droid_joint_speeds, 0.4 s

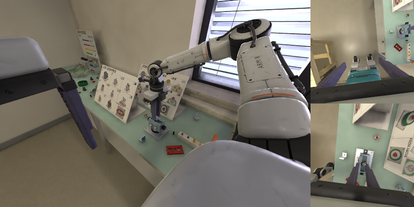R joints -37 120 18 98 -67 65 17, 434 -439 120, 1 1 -100, 1 -100 -1, 24. L joints 124 9 -80 95 -54 100 -87, 304 -25 363, 0 0 -100, 0 -100 0, 128. Torso joints 404. Base. Head -50 35. Camera 127 -68 541, 53 -63 -57, -77 -64 0

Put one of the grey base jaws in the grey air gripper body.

[0.12, 0.20, 0.21, 0.39, 0.07, 0.08, 0.13, 0.71, 0.00, -0.01, 0.00, -0.01, 0.00, 0.01, 0.00, 0.00, -0.003, 0.000, 0.000, 0.000, 0.00, 0.00]
